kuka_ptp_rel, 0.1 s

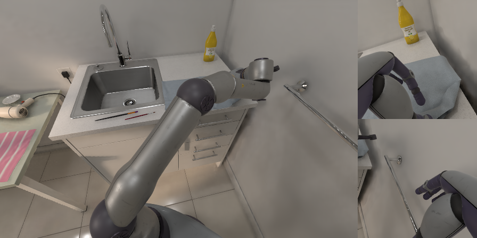R joints -37 -5 97 -44 75 49, 395 -242 1225, 0 0 -100, 98 -20 0, 106, tips 16 -12 136, 28 115 137, 6 116 138, -18 116 134. L joints -27 57 66 -72 56 117, 737 43 981, 32 -13 -94, -66 -74 -12, 48, tips 17 -15 136, 22 -42 124, 6 -116 138, -18 -116 134. Head 27 49. Camera 40 35 1442, 59 30 -75, 45 -89 0

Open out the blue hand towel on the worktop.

L: PTP_REL {A1 0.32, A2 -0.90, A3 0.59, A4 0.72, A5 -1.20, A6 -4.94}
